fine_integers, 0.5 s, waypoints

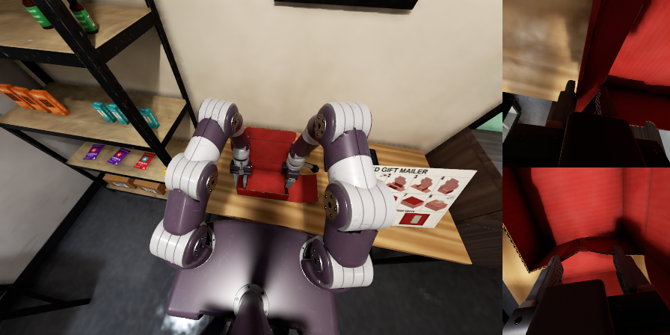R 421 -123 83, 2 0 -100, 100 0 2, 74. L 374 108 57, -39 1 -92, -1 -100 0, 32. Base. Camera 8 9 802, 53 7 -85, 12 -99 0
42102,-12274,8259,22106,22112,303,7402,37422,10756,5713,-30742,114,6283,3249,0,0,0

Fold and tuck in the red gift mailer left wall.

42019,-12318,7435,22172,22148,177,7494,37430,11469,3299,-30711,110,6161,1600,-8,5,-3
